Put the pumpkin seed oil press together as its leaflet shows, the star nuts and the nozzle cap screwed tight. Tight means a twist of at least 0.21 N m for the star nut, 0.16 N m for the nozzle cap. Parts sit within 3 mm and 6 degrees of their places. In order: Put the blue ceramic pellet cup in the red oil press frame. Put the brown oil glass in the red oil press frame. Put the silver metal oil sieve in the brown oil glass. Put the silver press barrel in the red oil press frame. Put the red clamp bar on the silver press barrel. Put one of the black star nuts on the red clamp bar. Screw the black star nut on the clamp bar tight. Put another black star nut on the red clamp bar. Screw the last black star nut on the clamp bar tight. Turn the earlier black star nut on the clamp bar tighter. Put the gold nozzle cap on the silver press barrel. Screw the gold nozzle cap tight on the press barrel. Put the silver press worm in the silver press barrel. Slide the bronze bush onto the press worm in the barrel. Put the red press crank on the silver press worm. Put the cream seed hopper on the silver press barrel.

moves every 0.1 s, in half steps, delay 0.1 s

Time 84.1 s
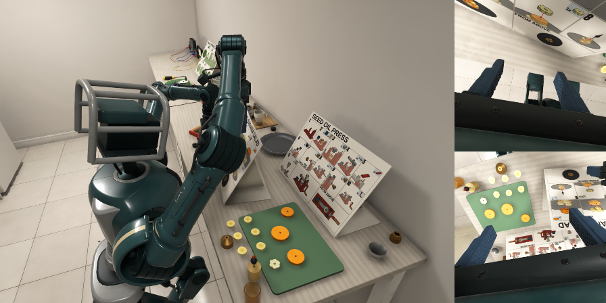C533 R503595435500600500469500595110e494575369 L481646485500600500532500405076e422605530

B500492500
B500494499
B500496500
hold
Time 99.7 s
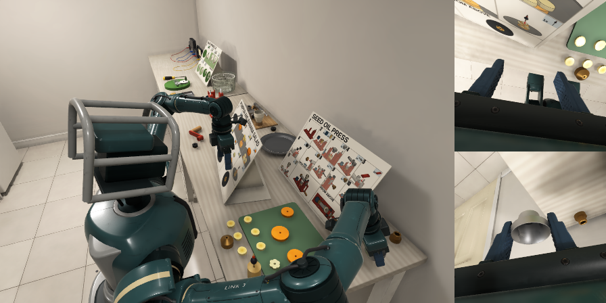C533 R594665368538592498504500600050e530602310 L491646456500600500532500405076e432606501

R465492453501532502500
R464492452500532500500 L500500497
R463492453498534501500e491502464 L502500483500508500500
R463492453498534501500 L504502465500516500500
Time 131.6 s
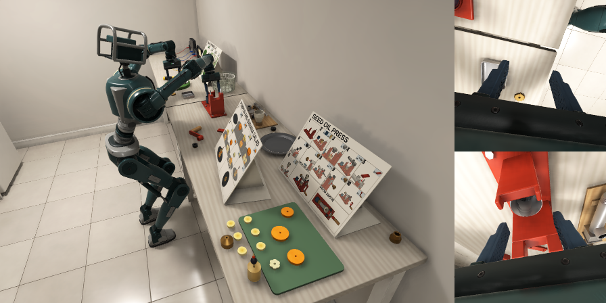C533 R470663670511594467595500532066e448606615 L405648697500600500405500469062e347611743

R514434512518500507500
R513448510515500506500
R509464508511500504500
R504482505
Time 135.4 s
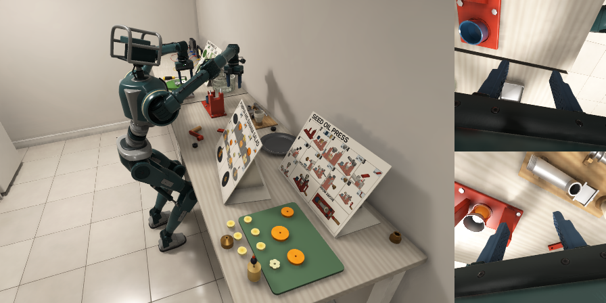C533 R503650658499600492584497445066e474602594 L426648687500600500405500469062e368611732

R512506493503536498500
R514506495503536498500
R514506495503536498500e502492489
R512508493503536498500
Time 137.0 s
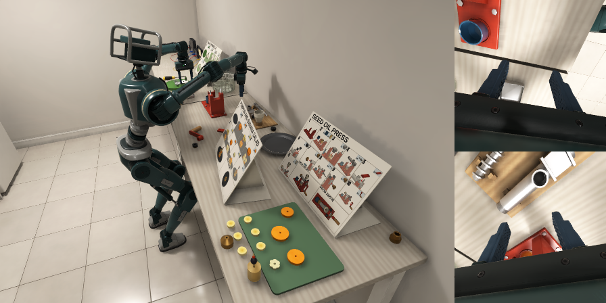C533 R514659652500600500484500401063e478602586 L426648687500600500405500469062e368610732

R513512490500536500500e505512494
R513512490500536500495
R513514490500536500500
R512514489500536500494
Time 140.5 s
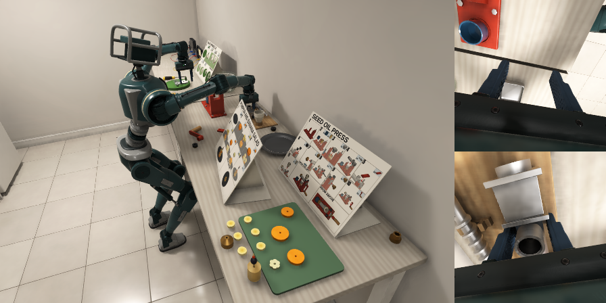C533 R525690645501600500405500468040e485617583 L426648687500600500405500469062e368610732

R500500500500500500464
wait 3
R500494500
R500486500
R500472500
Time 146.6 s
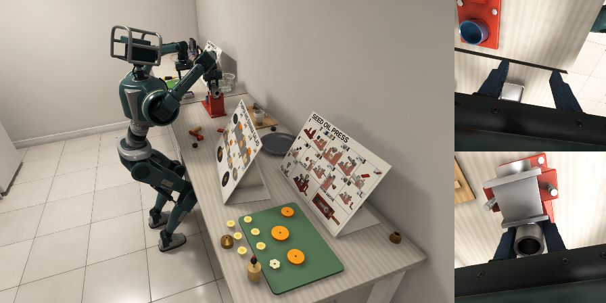C533 R471659666501600500405500468034e468591591 L426648687500600500405500469062e368611732

R499508498
R499510498
R499512498
R499512498
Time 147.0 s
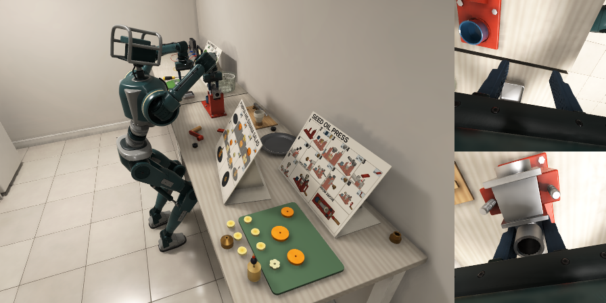C533 R471661666500600500405500468034e469592592 L426648687500600500405500469062e368611732

R499510498
R499504498
R499498498
hold
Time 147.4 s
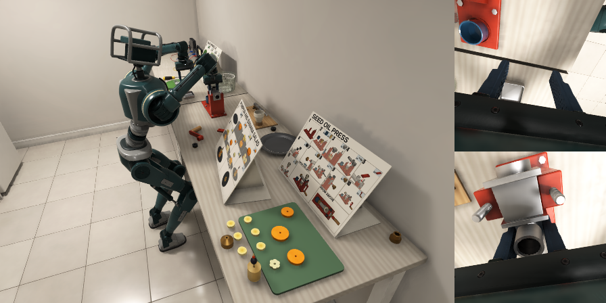C533 R471665666500600500405500468034e470594592 L426648687500600500405500469062e368611732

hold
R499500498500500500518
hold
hold
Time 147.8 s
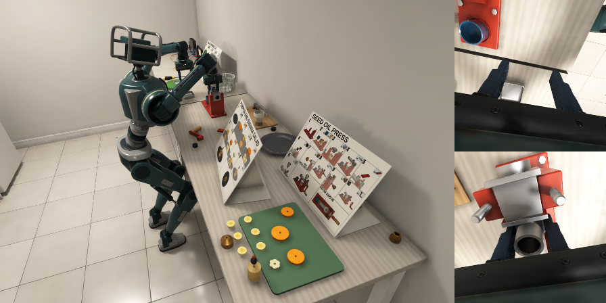C533 R471665666501600500405500468043e470594592 L426648687500600500405500469062e368611732

hold
hold
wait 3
R502502499
hold
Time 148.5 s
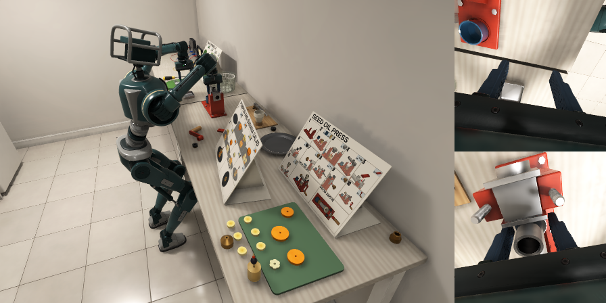C533 R471665666500600500405500468052e470594592 L426648687500600500405500469062e368611732

hold
hold
R500486503
R500472503
R498456501
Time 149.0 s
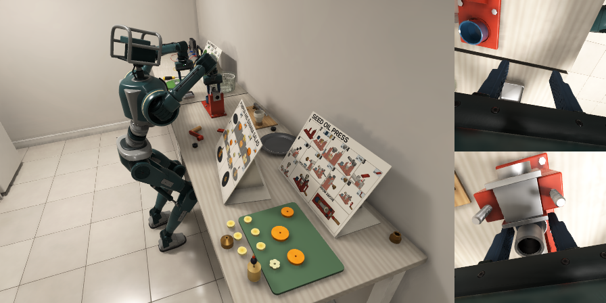C533 R471665666500600500405500468052e470593592 L426648687500600500405500469062e368611732

R500446500
R501442502
R501444502
R500456500
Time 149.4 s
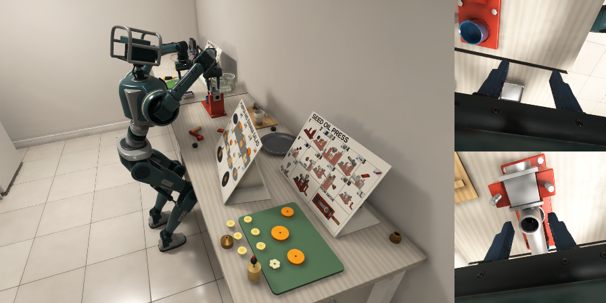C533 R471653666500600500405500468052e467590591 L426648687500600500405500469062e368611732

R500468500
R500484500
hold
hold
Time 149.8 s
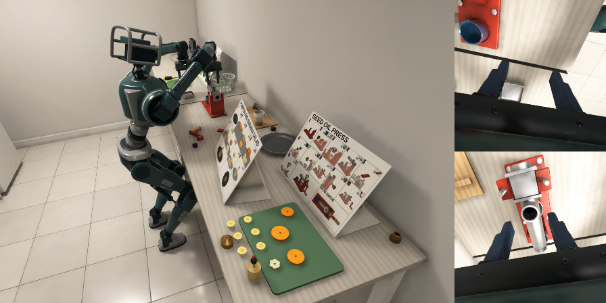C533 R471646666500600500405500468052e466588591 L426648687500600500405500469062e368611732

R506500481500492500500
R512500456500484500500
R519498431500478500500
R523498413500472500500
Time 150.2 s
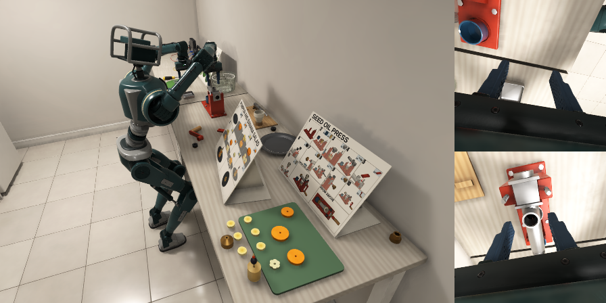C533 R472646663500600500407500464052e467587586 L425648687500600500405500469062e368611732

R525498406500470500500
R526500404498470501500e518502404
R525510406498468501500
R522520409498468501500
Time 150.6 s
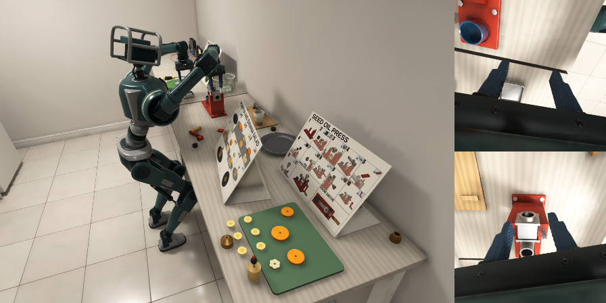C533 R477645641501600500418501443052e473587566 L426648687500600500405500469062e368611732

R522534412500470500500
R520544413500470500500
R518550414498472501500
R518552417498472501500
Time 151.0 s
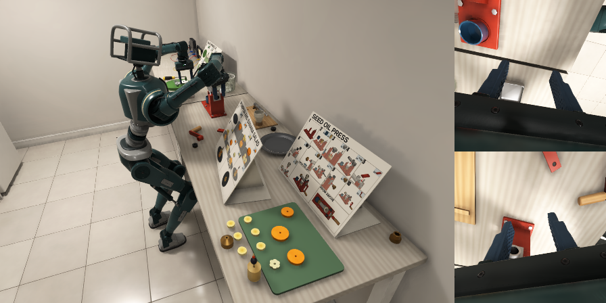C533 R482652621500600501434501425052e476594545 L426648687500600500405500469062e368611732

R517556425500474500500e497542430
R514560432499476498503
R514566442499480498500
R513570453498486501496
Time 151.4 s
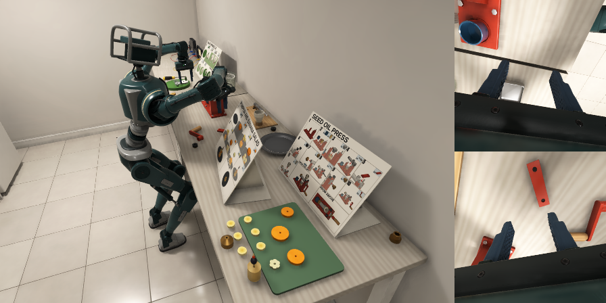C533 R485663606500600501449501414052e476604529 L426648687500600500405500469062e368611732

R509560471
R505548486
R502526496
R499508498
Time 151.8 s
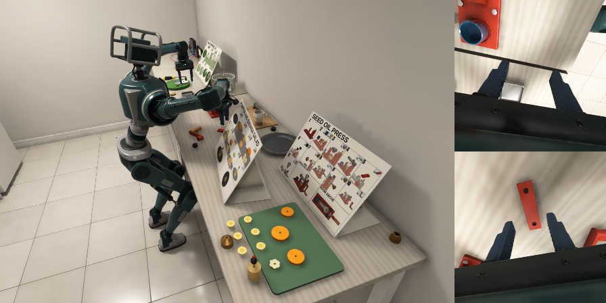C533 R487677597499600500457500410048e477612523 L426648687500600500405500469062e368611732

hold
R500500500
R501502502500500500503
R501508502
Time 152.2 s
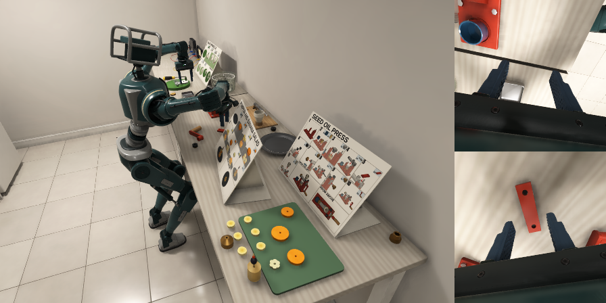C533 R487680597500600500457500410048e477612523 L426648687500600500405500469062e368611732

R500516500500500500496
R500526500
R500534500500500500494
R500538500e508524501
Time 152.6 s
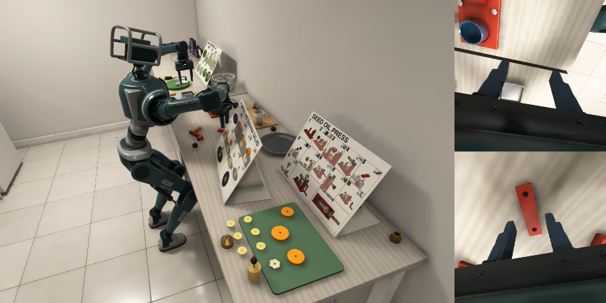C533 R487683597500600500457500410044e477613524 L426648687500600500405500469062e368611732

R499536498e509532498
R500530500
R500520500
R500512500
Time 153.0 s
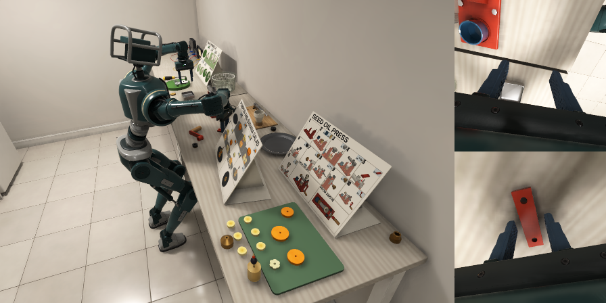C533 R487691597500600500457500410042e479618524 L426648687500600500405500469062e368611732

hold
hold
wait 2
R500498500500498500492
hold
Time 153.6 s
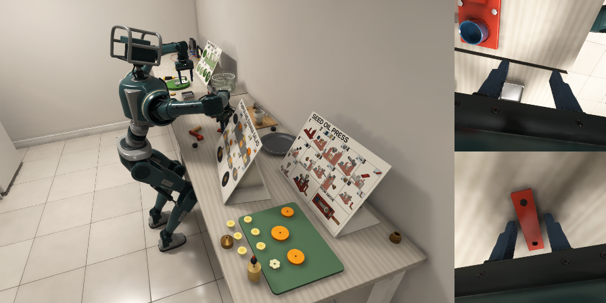C533 R487692597500600500457500410042e479619524 L426648687500600500405500469062e368611732

hold
R500500500500500500492
hold
R500500500500500500492
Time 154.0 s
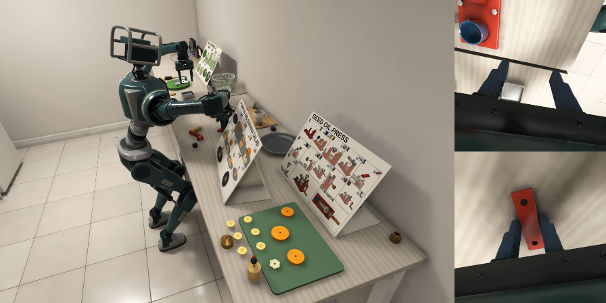C533 R487692597500600500458500409026e479619524 L426648687500600500405500469062e368611732

hold
R500500500500500500492
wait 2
R500494500
R500486500
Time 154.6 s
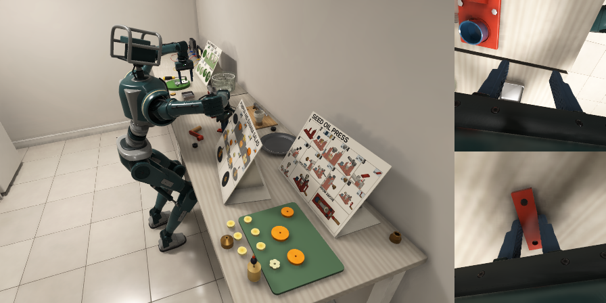C533 R487692597500600500457500409025e479619524 L426648687500600500405500469062e368611732

R500478500
R498474501
R500476500
R500480500
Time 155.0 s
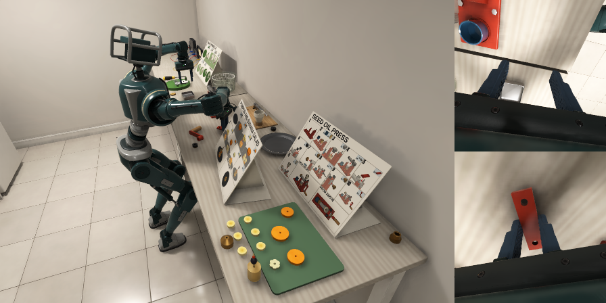C533 R487687597500600500458500409025e479618523 L426648687500600500405500469062e368611732

hold
R500498500
hold
hold
R499482508500498500500
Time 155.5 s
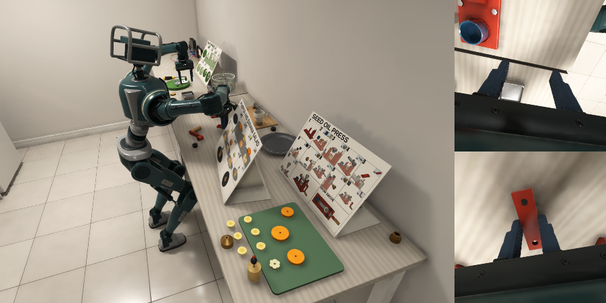C533 R487685597500600500458500409025e478617523 L426648687500600500405500469062e368611732

R496464515500494500500
R495444524500488500500
R494428532500486500500
R493424540500484500500
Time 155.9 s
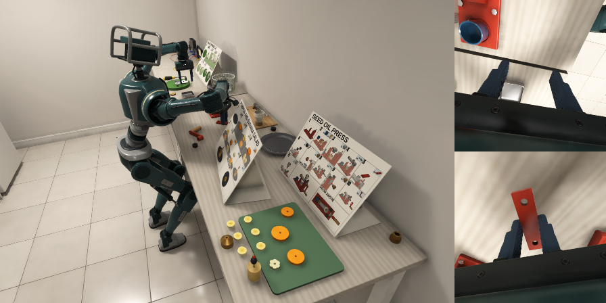C533 R487680599500600500461500408025e479614525 L426648687500600500405500469062e368611732

R492426543500480500500e503458540
R491436549500478500500
R489442558500474500500
R486448565500472500500
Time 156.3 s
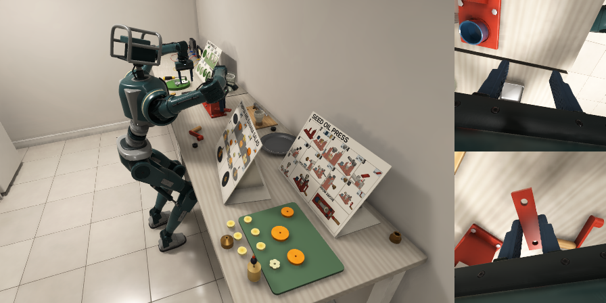C533 R485662610500600500476500403025e479605535 L426648687500600500405500469062e368610732

R484452569502472499500
R482454573502470499500
R482454573500470500500
R482458573501470502500e491476572
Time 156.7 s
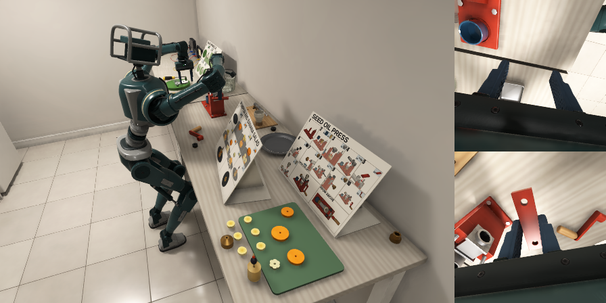C533 R482652623500600500495500400025e480599549 L426648687500600500405500469062e368610732

R483466570500472500500
R482476573502476499500
R480488577502478499500
R482504573500482500500
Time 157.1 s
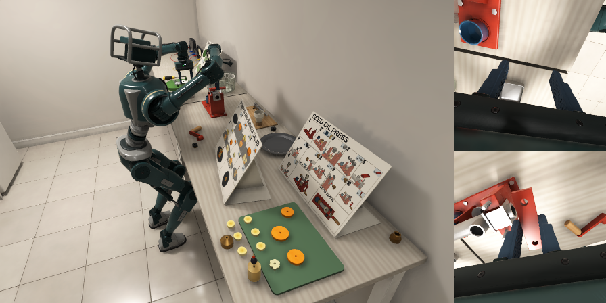C533 R478643639500600500518500402025e478595566 L426648687500600500405500469062e368611732

R485516566500484500500
R492526543
R499530518502496499500
R501520504
